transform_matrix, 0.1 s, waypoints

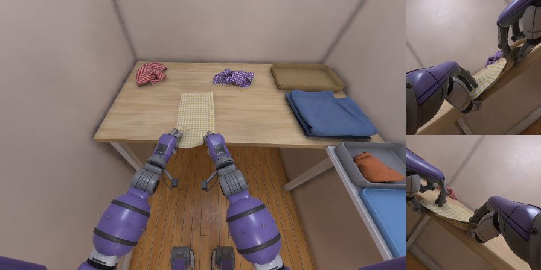R 479 -21 815, 65 17 -74, 72 19 67, 0, tips 16 40 123, 25 54 125, 7 54 124, -10 43 56. L 492 108 796, 65 -18 -74, -71 19 -68, 32, tips 15 -26 124, 24 -72 126, 6 -73 126, -10 -40 66. Base. Head 0 54. Camera 154 0 1317, 58 0 -81, 0 -100 0
right matrix: -0.256 0.719 0.646 0.479 0.967 0.190 0.172 -0.021 0.001 0.669 -0.744 0.815; gripper: 0.000; thumb: 0.016 0.040 0.123; index: 0.025 0.054 0.125; middle: 0.007 0.054 0.124; ring: -0.010 0.043 0.056
left matrix: -0.257 -0.713 0.652 0.492 -0.966 0.188 -0.176 0.108 0.003 -0.675 -0.738 0.796; gripper: 0.032; thumb: 0.015 -0.026 0.124; index: 0.024 -0.072 0.126; middle: 0.006 -0.073 0.126; ring: -0.010 -0.040 0.066
base: 0.000 0.000 0.000
head: 0.000 0.950

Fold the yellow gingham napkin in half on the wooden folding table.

right matrix: -0.257 0.720 0.644 0.478 0.966 0.190 0.173 -0.021 0.002 0.667 -0.745 0.814; thumb: 0.017 0.056 0.117; index: 0.022 0.045 0.121; middle: 0.006 0.047 0.121; ring: -0.010 0.042 0.056
left matrix: -0.258 -0.717 0.648 0.491 -0.966 0.190 -0.175 0.107 0.003 -0.671 -0.741 0.795; gripper: 0.027; index: 0.023 -0.069 0.125; middle: 0.007 -0.070 0.125; ring: -0.010 -0.040 0.067
head: -0.010 0.947
